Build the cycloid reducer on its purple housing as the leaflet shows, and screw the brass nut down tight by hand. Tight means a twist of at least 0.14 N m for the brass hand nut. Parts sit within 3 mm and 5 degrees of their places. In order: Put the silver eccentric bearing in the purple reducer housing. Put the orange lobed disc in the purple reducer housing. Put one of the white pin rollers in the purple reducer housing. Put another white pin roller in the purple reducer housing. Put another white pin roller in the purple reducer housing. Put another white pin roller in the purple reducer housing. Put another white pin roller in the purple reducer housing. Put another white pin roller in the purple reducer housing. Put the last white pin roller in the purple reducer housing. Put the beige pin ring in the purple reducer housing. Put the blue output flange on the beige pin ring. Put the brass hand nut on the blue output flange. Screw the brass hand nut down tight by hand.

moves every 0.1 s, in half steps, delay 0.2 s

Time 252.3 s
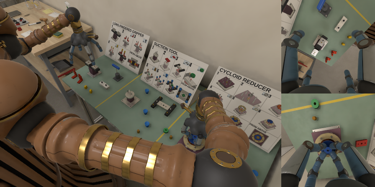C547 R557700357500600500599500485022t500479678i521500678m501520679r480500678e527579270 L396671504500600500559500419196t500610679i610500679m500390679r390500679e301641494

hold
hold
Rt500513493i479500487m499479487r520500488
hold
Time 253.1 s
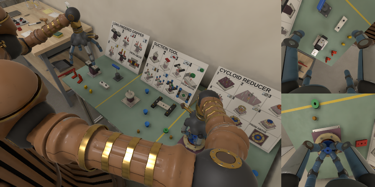C547 R557698357500600500599500485022t500479678i520500678m500520678r480500678e526578270 L396671504500600500559500419196t500610679i610500679m500390679r390500679e301641494

R497482498i479499488m501479488
R497486500
R499492502
R500496500
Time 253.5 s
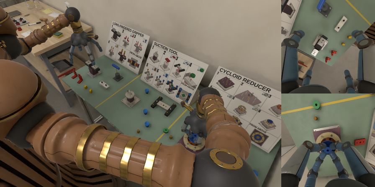C547 R557695357500600500599500485022t500479678i520500678m500519678r480500678e526576269 L396671504500600500559500419196t500610679i610500679m500390679r390500679e301641494

hold
hold
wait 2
R500500497499500502500
R500504497
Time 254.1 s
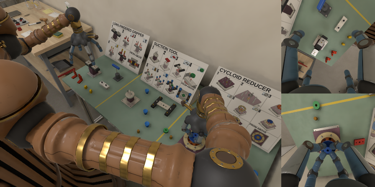C547 R557694357500600500599500485022t500479678i520500678m500519678r480500678e526576269 L396671504500600500559500419196t500610679i610500679m500390679r390500679e301641494

R498510499
R498510499
R498508499
R498510499
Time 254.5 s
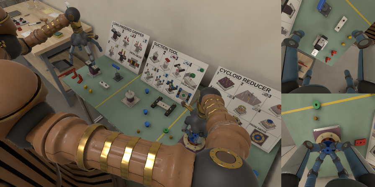C547 R557696357499600500599501485022t500479678i520500678m500519678r480500678e526577270 L396671504500600500559500419196t500610679i610500679m500390679r390500679e301641494

R498510499
R498510499e502504504
R498510499i480498488m502480488e502504504
R498508499e504506508
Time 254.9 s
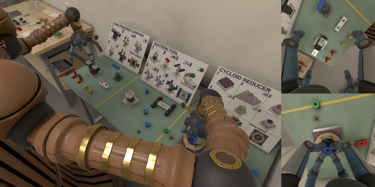C547 R557699357499600500599501485022t500479678i520500678m500519678r480500678e527579271 L396671504500600500559500419196t500610679i610500679m500390679r390500679e301641494

R498510499
R498510499
R498510499
R498508499
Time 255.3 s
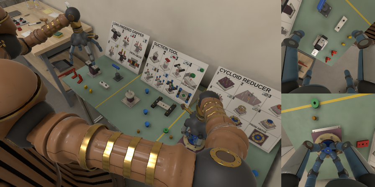C547 R557701357499600500599501485022t500478678i521499678m501519678r480500678e527580271 L396671504500600500559500419196t500610679i610500679m500390679r390500679e301641494

R498508499
R498506499t500507497i489499495m500490495r510501495
Rt500501500i499500500m500499500r501500500
Rt500499500i501500500m500501500r499500500
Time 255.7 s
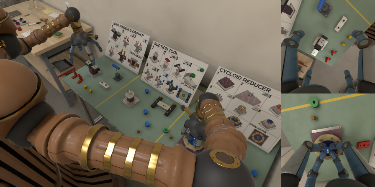C547 R557703357499600500599501485022t500478678i521499678m501520678r480500678e527582271 L396671504500600500559500419196t500610679i610500679m500390679r390500679e301641494

Rt500499499i501500499m500501499r499500499
Rt500498499i502500499m500502499r498500499
hold
Rt500498500
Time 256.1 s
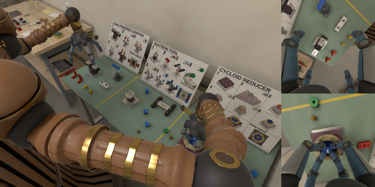C547 R557703357499600500599501485027t500476678i523499678m501522678r477500678e527582271 L396671504500600500559500419196t500610679i610500679m500390679r390500679e301641494

Rt500499500i502500500m500503500r498500500
Rt500499501m500503501r498500501
Ri502500501m500503501r498500501
Rr498500501
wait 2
R497482498t500499500i500501500
R497466498
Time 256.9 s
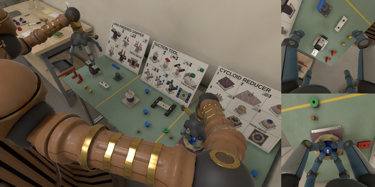C547 R557703357499600500599501485033t500474679i526499679m501526679r474500679e527582271 L396671504500600500559500419196t500610679i610500679m500390679r390500679e301641494

R498464499501500498500
R497472500e499484502
R498484499e499486502
R498494499
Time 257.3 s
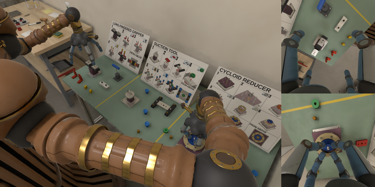C547 R557697357500600500599500485034t500473679i527500679m501526679r474500679e526577270 L396671504500600500559500419196t500610679i610500679m500390679r390500679e301641494

hold
R498498499
Ri501500500m499501500r499500500
Rt500488504i517500505m499513504r483500506
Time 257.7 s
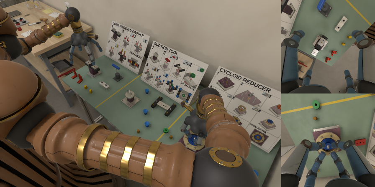C547 R557696357500600500599500485034t500473679i527500679m501526679r474500679e526576270 L396671504500600500559500419196t500610679i610500679m500390679r390500679e301641494

Rt500462509i555500508m500539508r444500508
Rt500441505i596500492m500565504r404500492
Rt500443499i594500478m500567497r406500477
Rt500456493i560500476m500548492r440500476
